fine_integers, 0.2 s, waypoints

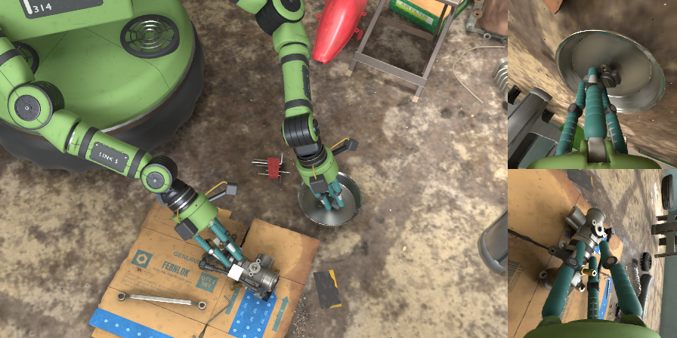R 617 213 93, 68 47 -56, 46 32 83, 26. L 527 479 41, 32 31 -90, -64 -62 -44, 22. Camera 1145 95 1264, -52 16 -84, 28 96 1
61694,21278,9275,11314,21683,11454,2647,52659,47882,4113,-24931,10525,-2449,2204

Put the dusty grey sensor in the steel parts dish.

61480,21005,8204,11489,21813,11269,2637,52665,47870,3284,-24897,10517,-2524,3615
